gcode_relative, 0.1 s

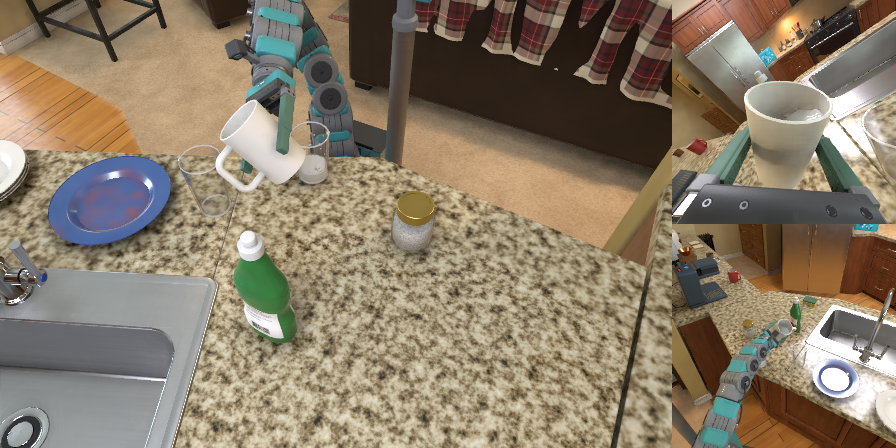R 530 176 1072, 86 46 -24, 23 -75 -62, 73. Camera 937 556 1570, -53 -34 -78, -50 87 -3

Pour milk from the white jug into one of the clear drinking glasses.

G91 G1 X2.4 Y-3.8 Z-1.6 A0.1 B-0.2 C-0.3 S63.4
